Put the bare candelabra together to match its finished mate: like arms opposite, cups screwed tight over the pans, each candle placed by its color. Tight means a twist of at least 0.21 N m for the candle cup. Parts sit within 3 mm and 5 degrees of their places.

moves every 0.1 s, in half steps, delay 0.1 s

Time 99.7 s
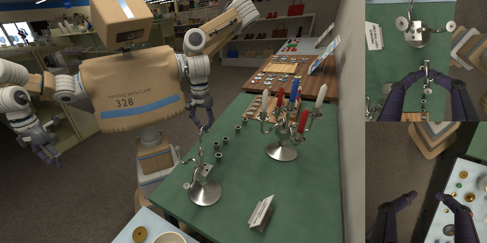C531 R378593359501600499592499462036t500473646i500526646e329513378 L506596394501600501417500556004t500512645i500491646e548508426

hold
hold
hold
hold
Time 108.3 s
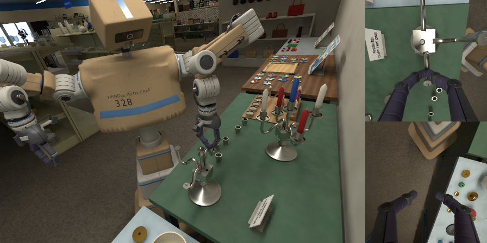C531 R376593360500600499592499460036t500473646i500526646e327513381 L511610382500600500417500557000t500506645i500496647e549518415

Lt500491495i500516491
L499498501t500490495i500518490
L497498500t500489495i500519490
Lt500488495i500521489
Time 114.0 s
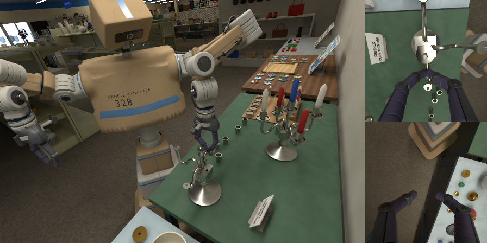C531 R376593360500600499592499460036t500473646i500526646e327513381 L509610379500600500417500556000t500507645i500496647e546518413

L499504501t500488494i500521488
Lt500487494i500522487
Lt500486493i500524486
hold
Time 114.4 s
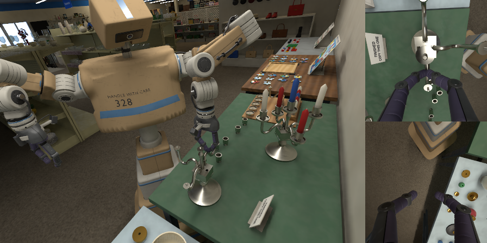C531 R376593360500600499592499460036t500473646i500526646e327513381 L509611379500600500417500556000t500507645i500496647e546518412

Lt500485492i500526484
Lt500484492i500527484
L499502501t500483491i500528482
Li500529482
Lt500482490i500530480
L497500503t500481489i500531479
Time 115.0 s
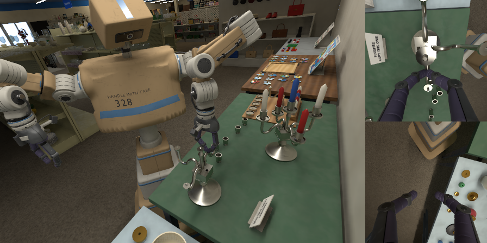C531 R376593360500600499592499460036t500473646i500526646e327513381 L509611378500600500417500556000t500507645i500496647e546519412

Lt500480489i500532478
L497502503i500533477
Lt500479488i500534476
Lt500478487i500535475
Li500536474
L496502501t500477486i500537473
Lt500476486i500538472
L497500503t500475485i500539471
L497500503t500475484i500540469
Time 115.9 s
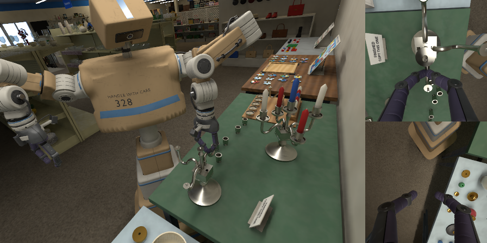C531 R376593360500600499592499460036t500473646i500526646e327513381 L509611378500600500417500556000t500506645i500496647e546519412

Lt500474483i500540468
Li500541467
Lt500473483i500542466
Lt500476485i500539470
Lt500480489i500535476
Lt500484491i500530481
L499500501t500488494i500524486
Lt500492496i500518490
Lt500496498i500512494
Lt500496499i500510495
Li500511495
hold
Li500511495
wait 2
L500500503
hold
L501502501
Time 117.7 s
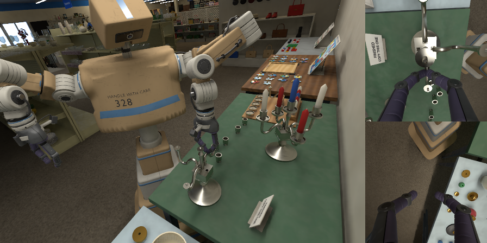C531 R376593360500600499592499460036t500473646i500526646e327513381 L509612378500600500417500556000t500507646i500495648e546519412

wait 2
Lt500494497
Lt500493497i500512494
L503500503i500513493
Lt500492496i500514492
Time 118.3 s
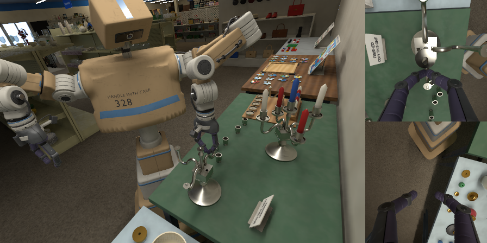C531 R376593360500600499592499460036t500473646i500526646e327513381 L509612378500600500418500557000t500507646i500495648e546519411

L500502503t500491496i500516492
Lt500490495i500517491
L500502503t500490495i500518490
Lt500489495i500519490
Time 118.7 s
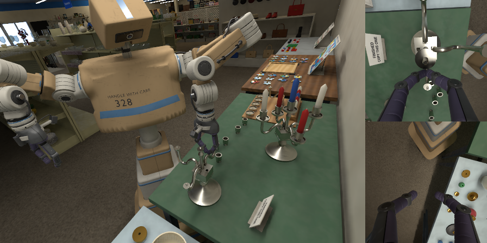C531 R376593360500600499592499460036t500473646i500526646e327513381 L509613378500600500417500556000t500507645i500496647e546520411

L501500501t500488494i500520488
L501500501t500487494i500521488
L500502503t500487493i500522487
Lt500486493i500523486
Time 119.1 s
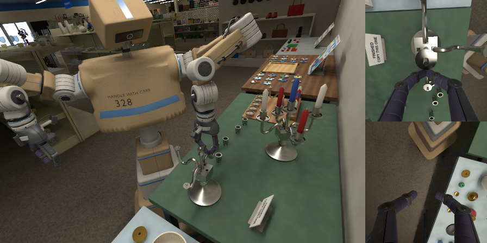C531 R376593360500600499592499460036t500473646i500526646e327513381 L509613378500600500417500556000t500506645i500496647e546520411

L500500503t500485492i500525485
L500500503t500489495i500521489
Lt500493497i500515493
L500500503t500496499i500510496
hold
Li500511495
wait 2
L501500504
